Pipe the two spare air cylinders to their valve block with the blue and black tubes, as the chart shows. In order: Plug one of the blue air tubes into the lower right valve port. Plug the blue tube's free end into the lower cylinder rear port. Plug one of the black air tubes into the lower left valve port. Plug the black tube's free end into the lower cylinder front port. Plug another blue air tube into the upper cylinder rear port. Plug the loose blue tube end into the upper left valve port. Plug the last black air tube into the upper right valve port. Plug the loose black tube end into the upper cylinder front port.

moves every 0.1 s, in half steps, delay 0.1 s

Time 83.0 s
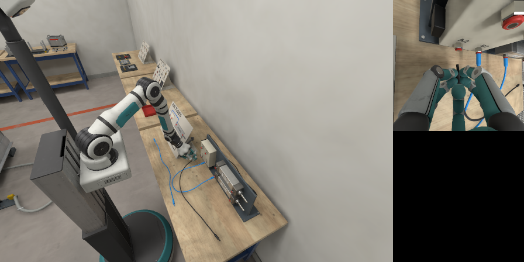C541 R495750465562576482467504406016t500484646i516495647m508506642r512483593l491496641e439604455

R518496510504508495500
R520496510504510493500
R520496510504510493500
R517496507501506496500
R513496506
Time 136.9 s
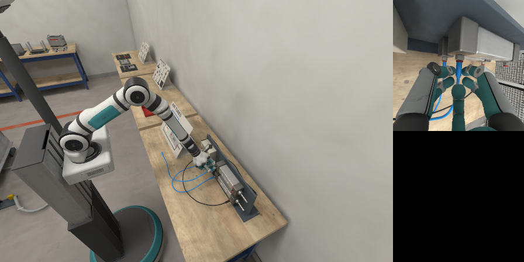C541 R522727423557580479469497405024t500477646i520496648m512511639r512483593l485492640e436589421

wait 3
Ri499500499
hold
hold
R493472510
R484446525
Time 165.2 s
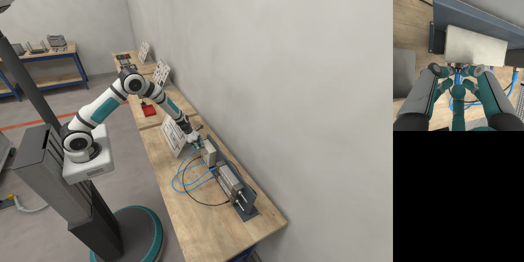C541 R504724469543590489469503405026t500478647i520494645m510517642r512483593l479494642e425587441

Ri512494504l501500501
Ri502498502m500499501l502500501
Ri498500501l502500501
Ri493501500
Ri490502499
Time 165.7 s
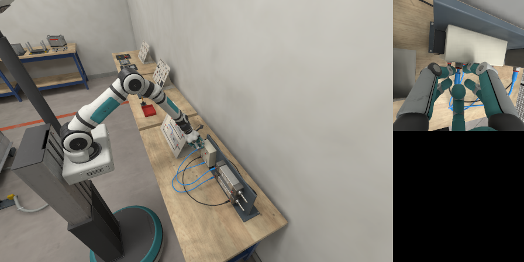C541 R504724469543590489469503405027t500478647i525492648m511519643r512483593l479494643e425587441

Ri489502497
Ri490501496
R495500496i494500495
R491504495i499497497
R486506492i504496499m500499501l500500501
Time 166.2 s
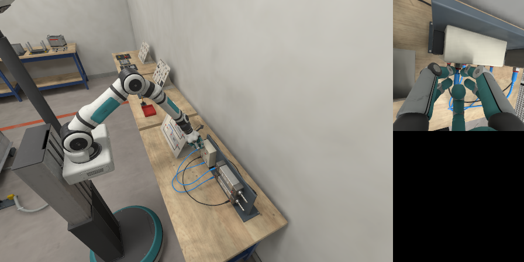C541 R504724469543590489469503405027t500478647i516495645m511518643r512483593l480494643e425587441

R484508489i506498502m500498502l502500502
R485508487i505500502m500497502l503501502
R485508487i505502503m500498502l502500502
R486506490i504503503
R491502495i501501501
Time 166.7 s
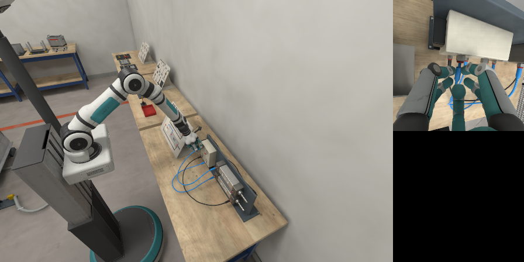C541 R500727467543590489469503405026t500478647i522493646m511516645r512483593l482494645e425587441

Ri498500499
Rm500499500l501500500
hold
Ri498499499
Ri497498499m494492498l510503498
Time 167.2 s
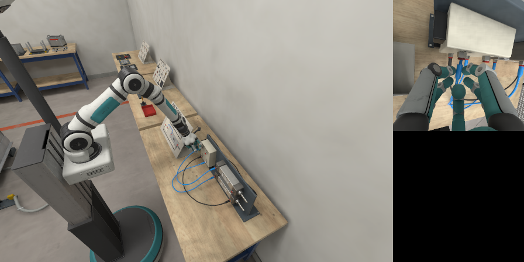C541 R499727467543590489469503405025t500478647i522494647m511515646r512483593l482494646e425587441

Rm490486490l516505490
Ri499499500m490486490l516505490
Rm491487489l516505489
Ri498499500m491488489l515505489
R501498498i497499500m490488489
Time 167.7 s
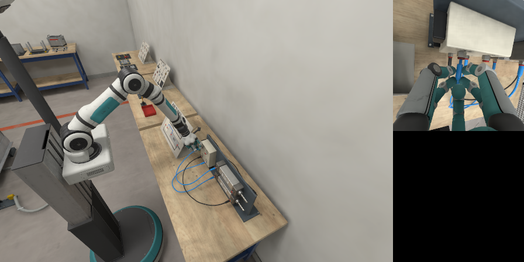C541 R499727467543590489469503405018t500478647i522493647m506506642r512483593l490496643e425587441

Ri496499499
Ri495499498
Ri495499498l514506489
Ri494499497
hold
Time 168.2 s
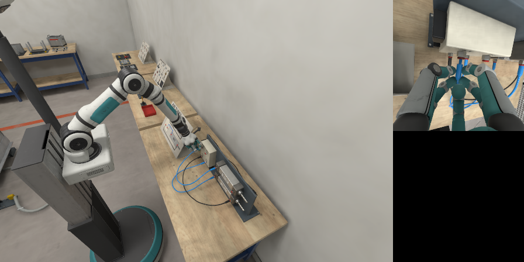C541 R499727467543590489469503405018t500478647i522493647m506506641r512483593l490496642e425587441

hold
hold
R502496499
R505494497
R510494501
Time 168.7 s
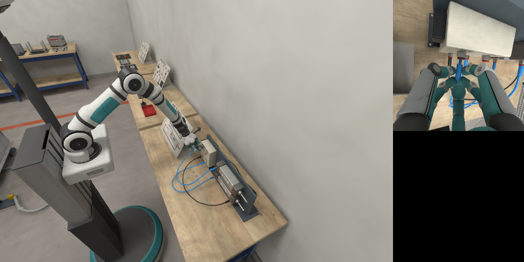C541 R499727466543590489469503405018t500478647i521493646m505506641r512483593l490496642e425587441

R515494505500498500500
R519494508
R519494508
R520494510t500501499i503499502
R520494510t500502498i505498503m493486490l517503489
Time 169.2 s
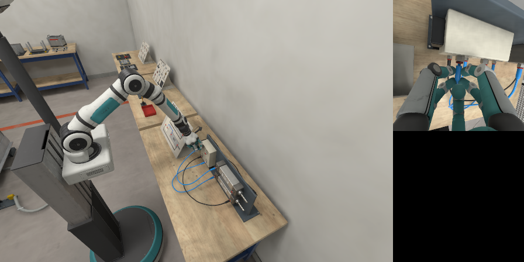C541 R501727467542590488469502405018t500478647i519494645m503508641r512483593l488498642e426588441

R522494511t500502497i508496504m495485489
R522494509t500503497i507495503l519500488
R519496508i501498500m494485489l518503489
Rt500502500i497499498l518502489
hold
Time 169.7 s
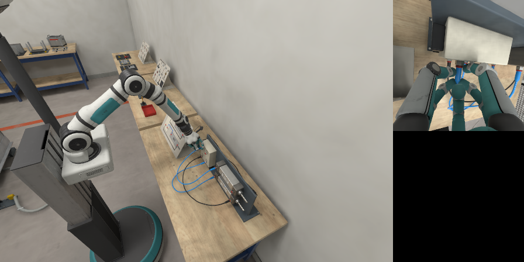C541 R503727468542590488469502405018t500480644i526492649m502510641r512483593l486500642e426589442

hold
hold
R510498503
R504498499
R501500496
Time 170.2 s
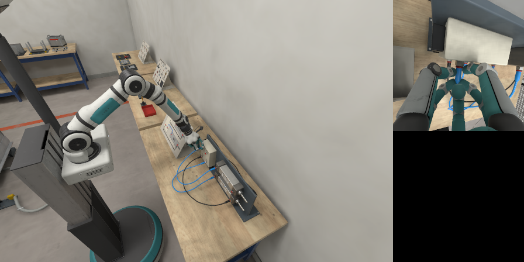C541 R503726468542590488469502405018t500480645i524493647m502510641r512483593l486500642e426589442

R497500495
R495500494t500497502i497501500
R493500494i496502499l516504489
R495500494t500496503i494503499m490488490l515506490
Rt500498501i494502498
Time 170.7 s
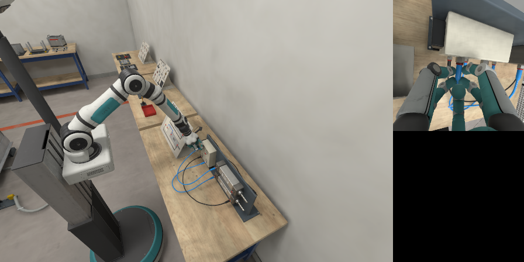C541 R502727467543590489469503405018t500477647i521494647m505505640r512483593l490495642e426588441

Rt500501500m489490490l514509490
Ri497499499l514509489
Ri500499499m503504501l498500498
Rt500501499i501498499m505507500l492498500
Ri503497499
Ri504497499m505507499l492498499
